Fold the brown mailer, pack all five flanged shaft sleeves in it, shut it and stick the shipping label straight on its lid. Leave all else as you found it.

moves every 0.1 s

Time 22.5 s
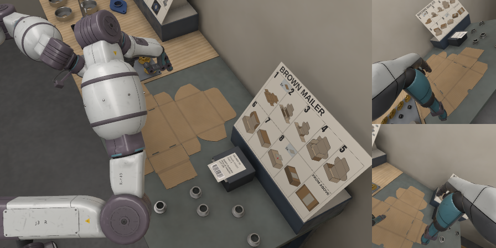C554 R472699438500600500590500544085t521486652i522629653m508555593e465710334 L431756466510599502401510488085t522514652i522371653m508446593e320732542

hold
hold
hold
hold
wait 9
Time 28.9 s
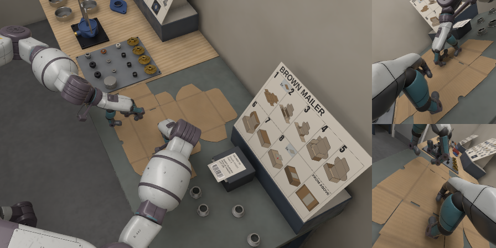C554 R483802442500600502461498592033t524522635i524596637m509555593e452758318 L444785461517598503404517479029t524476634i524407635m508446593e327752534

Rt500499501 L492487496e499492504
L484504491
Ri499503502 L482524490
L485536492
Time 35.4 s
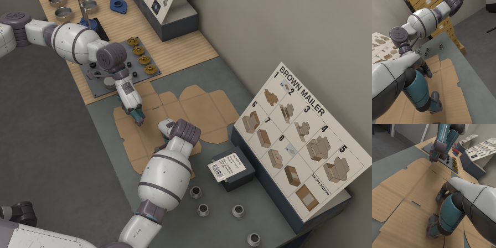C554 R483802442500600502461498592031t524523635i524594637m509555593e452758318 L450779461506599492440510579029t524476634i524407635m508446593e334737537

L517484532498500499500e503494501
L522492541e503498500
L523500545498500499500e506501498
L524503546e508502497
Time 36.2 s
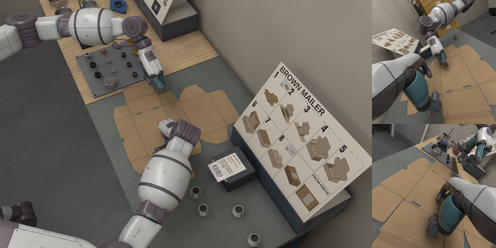C554 R483802442500600502461498592031t524523635i524594637m509555593e452758318 L470777498509599486441517579029t524476634i524407635m508446593e341737535

L519524537
L513537526
L508545515
L504542507e503514494
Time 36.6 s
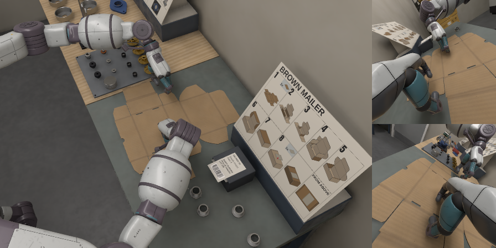C554 R483802442500600502461498592031t524523635i524594637m509555593e452758318 L475793508509598485441518579029t524476634i524407635m508446593e347743530

L502533502e501510496
L502523500e500508496
L501516500e499506497
L501508500e499502499
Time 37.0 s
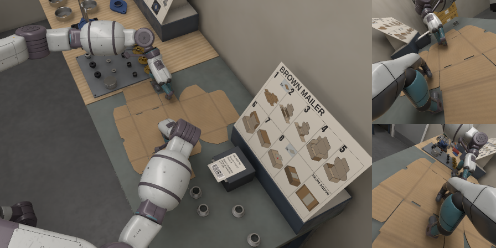C554 R483802442500600502461498592031t524523635i524594637m509555593e452758318 L475801508510599486441517579029t524476633i524407635m508446593e348746529

hold
L501505500
hold
L501503500
R500512498496500499500t501499501 L503498501t500502501
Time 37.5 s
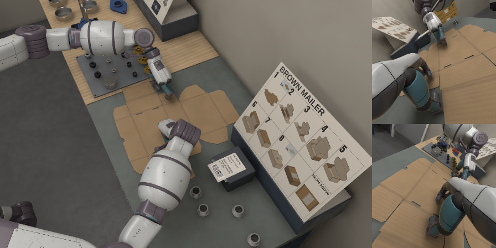C554 R483802442500600501461499592031t524523635i524594636m509555593e452758318 L475801508509599487441516579029t524476633i524407635m508446593e348746529

R500514498494500498500 L507492502
R501515497495500498500i500497502 L515492503499504499500
L520498503499507500500t500499500
Ri500498503 L515508501500505501500
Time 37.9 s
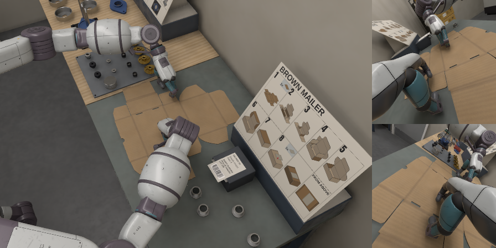C554 R483802442501600498462502592031t524522635i524593635m509555593e452757319 L481798509509598484446518582030t524477634i524407635m508446593e355745525

L507513500
Ri500499503 L502511501
L501505501
Rt500501500i500499504
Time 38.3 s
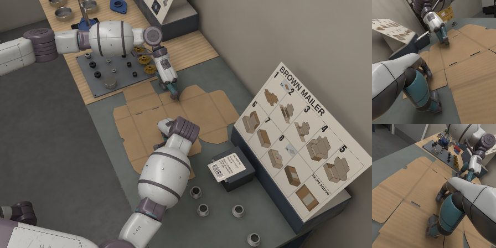C554 R483802442501600499462502592031t524522635i524593636m509555593e452757319 L481801509509599485446517583028t524475633i524407635m508446593e358746523

Lt500502501
L502504500
L503503496t500502501
R501515496 L504502491
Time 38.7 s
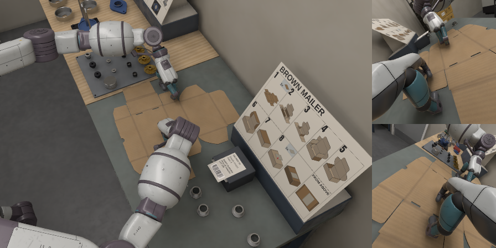C554 R483802442501600499462501592030t524523635i524593636m509555593e452757319 L481801508509599486446517583030t524476633i524407635m508446593e358746523

Ri500500504 L505503489
L505502491e500499500
Rt500500499 L504499495e499497501
L503495496e499497502
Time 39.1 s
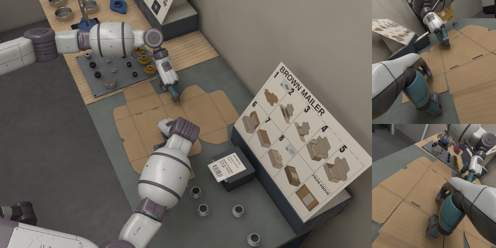C554 R483802442501600499462501592030t524523635i524592636m509555593e452757319 L482800506509599486446517583032t524478634i524407635m508446593e358745523

Ri500502505 L503490496
Ri499503505 L504486495t501498499
L505484492
Ri499504505 L506482490t501497498
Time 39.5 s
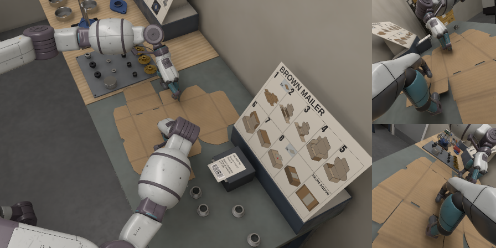C554 R483802442501600499461501592029t524523634i524591636m509555593e452758319 L483793504509599485447517583031t523478634i524407635m508446593e358743524

L508483486
Ri499505505 L509486484t502497498
L509491483
Ri499505504 L509493485
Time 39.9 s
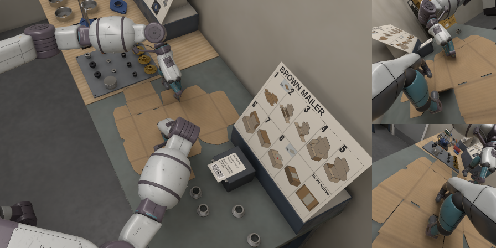C554 R483802442501600499461501592030t524523634i524592636m509555593e452757319 L486786497509599485447517583028t524475632i524407635m508446593e360741524

Ri499506504 L504490494e500493502
L499489506t500500501e495491505
L492503522t499501501e490499505
L487525532e488510503
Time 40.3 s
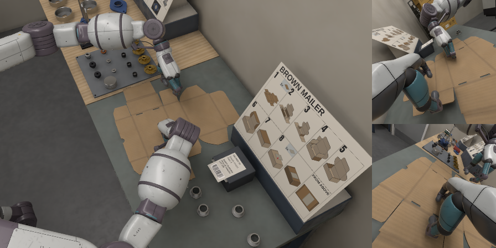C554 R483802441501600499461501592030t524523634i524594636m509555593e452757318 L483785502509599486446517583029t525475633i524407635m508446593e359739525

L490538528e491514500
Ri499505505 L496537516e496513497
L499524506e498508498
hold
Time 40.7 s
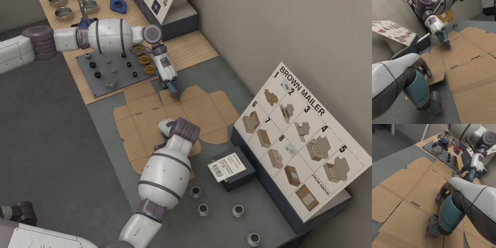C554 R483802442500600499461501592030t524523634i524593636m509555593e452758318 L481797508509598485446518583029t524476633i524407635m508446593e357744525

Ri499507505
L502502501
L502503501
hold
hold
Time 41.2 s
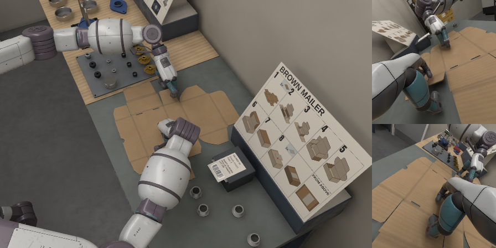C554 R483802442501600499461501592030t524523634i524593636m509555593e452758318 L481797508509599485446517583029t524476633i524407635m508446593e357744525

L502502501
Ri499507505 L503502501
hold
hold
hold
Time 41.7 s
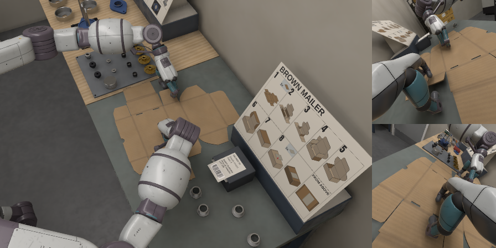C554 R483802442501600499461501592030t524523634i524593636m509555593e452758318 L481797508509599485446517583029t524476633i524407635m508446593e357744525

L503508497
Ri498508505 L506513491
L509511484500500500500
L511504481
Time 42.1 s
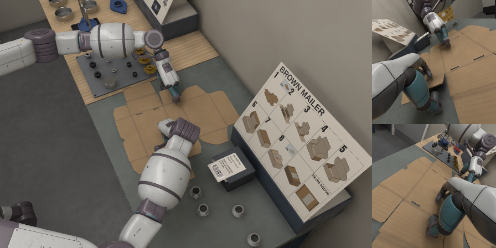C554 R483802441501600499461501592030t524523634i524593636m509555593e452758318 L483800503509598485446517583029t524476633i524407635m508446593e358746523

L509493484
L508483487
L509479485e504489501
L511483479e507490499
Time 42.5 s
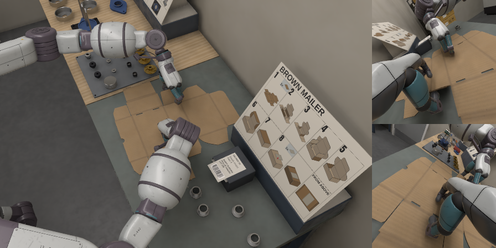C554 R483802441501600499461501592030t524523634i524593636m509555593e452757318 L486793496509599485446517583029t524476633i524407635m508446593e360744522

L513490476e509495496
L514499474e511500493
Ri498508506 L514506476
L513512477
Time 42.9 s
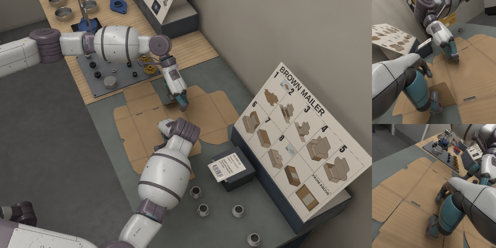C554 R483802441501600499461501592030t524523634i524593637m509555593e452757318 L491792484509599485447517583029t524476633i524407635m508446593e365743520

L510517482
L508518487
Ri498509505 L506515493
L504509497
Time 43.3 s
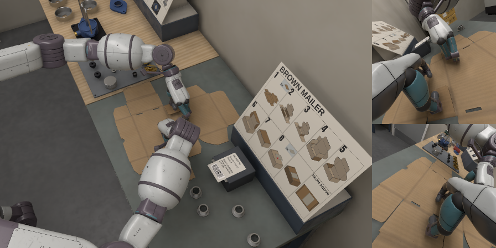C554 R483802441500600499461501592030t524523634i524593637m509555593e452757318 L494798479509599485446517583029t524476633i524407635m508446593e368746516

L502494499t500501501
L501479500e498488506
L498464502500498500500e494481512
Rt500500501 L492459503500495500500e486481517
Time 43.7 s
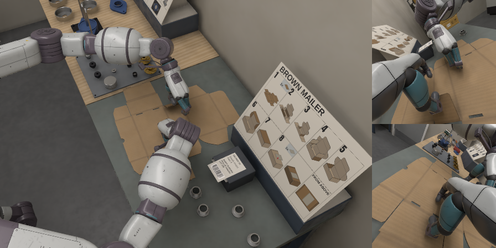C554 R483802441500600499461501592030t524523634i524594637m509555593e452757318 L493786479510599486445517581030t524477634i524407635m508446593e367742519

L481470503500490500500e471487524
L471486502499485501500t500499499e458493528
Ri499508504 L466497501499483501500e451495528
L466499499499482500500
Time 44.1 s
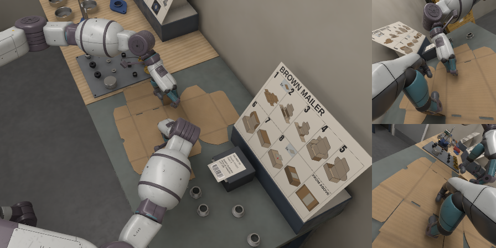C554 R483802441500600499461501592030t524523635i524594637m509555593e452758318 L479779479512599489427517567029t524476633i524407635m508446593e351737530

L468502494499482500500
L471505489499483500500
Ri498509505 L473507486499483500500
L474508485500482500500
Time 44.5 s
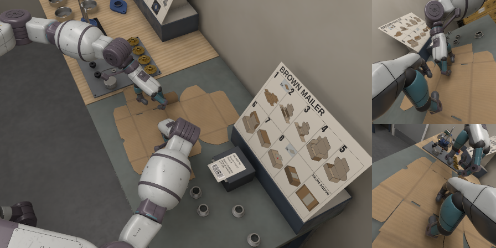C554 R483802441500600499461501592031t524523635i524594636m509555593e452758318 L466780475516598492412517545029t524476633i524407635m508446593e334735538

L474508484500482500500
L474508483499482501500
L474508483499482501500e485508501
L474509482500482500500
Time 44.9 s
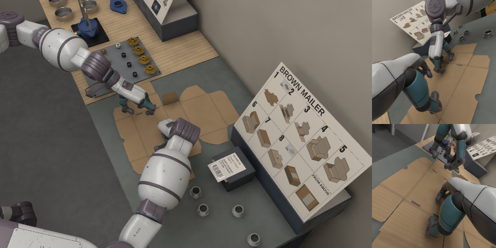C554 R483802441500600499461501592031t524523635i524594636m509555593e452757318 L453783467517598496403517519029t524476633i524407635m508446593e326738540

L474512480500482500500
L475515478500482501500
L476519477501483501500
L478524478501484500500e505525490
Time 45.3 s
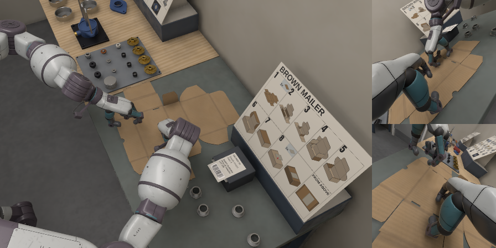C554 R483802441500600499461501592031t524523635i524594636m509555593e452757318 L441790458518598500402518493029t524476633i524407635m508446593e323747537

L486529485500489501500e503521491
L495531494e500517493
L500526499501499501500e498512495
Ri499508505 L501518500e498508497
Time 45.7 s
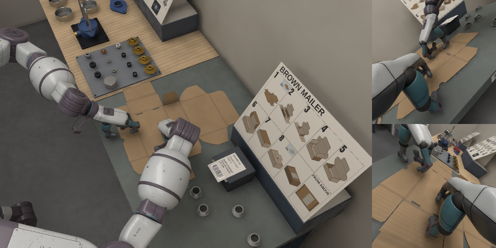C554 R483802441500600499461501592031t524523635i524594636m509555593e452757318 L438800455518598502403518486029t524476633i524407635m508446593e323755534

L502509501e499503499
hold
Lt500501501
hold
L502504502
Ri498508505 L505504505
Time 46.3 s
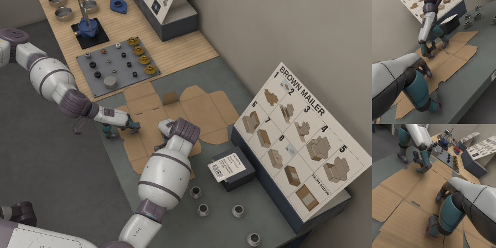C554 R483802441501600499461501592031t524523635i524594636m509555593e452757318 L438801455517598502403518486029t524476633i524407635m508446593e323755534

L509503508500501500500t500501501
L510503507
L510503506t500501501
L509500505
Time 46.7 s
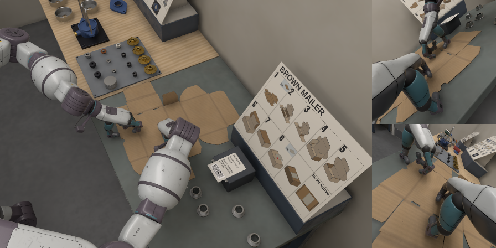C554 R483802441501600499461501592031t524523635i524594637m509555593e452757318 L440801457517599502402517487032t526479634i524407635m508446593e324755534

L508496505t498498500
L508490504t498496499
L509484504t498495498
L511480505t498494497e509488503
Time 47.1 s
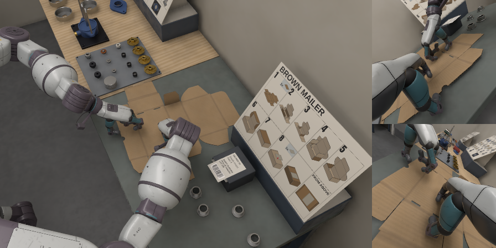C554 R483802442501600499462501592031t524523635i524594637m509555593e452757318 L442796458517598502402517487034t524480636i524407635m508446593e325753534

L515478506t499493496e511486503
Ri499507505 L517480507t500499498e512488502
L518482509t501501500
L519487509
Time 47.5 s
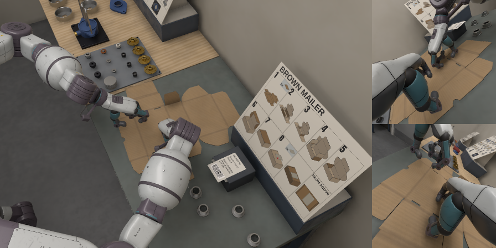C554 R483802441501600499462501592031t524523635i524594637m509555593e452757318 L449787460518598502402518487028t524475633i524407635m508446593e330748535

L518490508
L507488503
L495487499
L485498496
